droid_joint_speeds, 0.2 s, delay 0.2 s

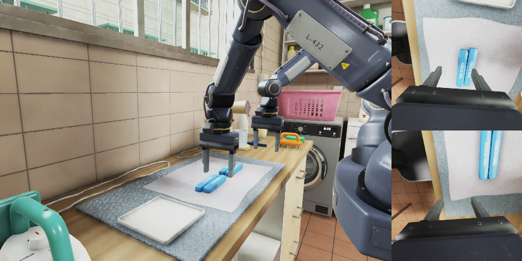R joints 24 34 33 114 -51 52 -48, 414 -207 88, 0 0 -100, 100 0 0, 70. L joints -10 50 10 94 -36 49 -46, 486 67 61, 0 -1 -100, 100 1 0, 72. Torso joints 525. Base. Camera 187 697 305, 51 -84 -17, -86 -52 1

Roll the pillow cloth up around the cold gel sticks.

[-0.23, 0.27, -0.03, -0.06, -0.19, -0.03, 0.37, 0.36, 0.00, -0.20, -0.07, 0.43, -0.09, -0.23, 0.13, 0.36, 0.000, 0.000, 0.000, 0.00]
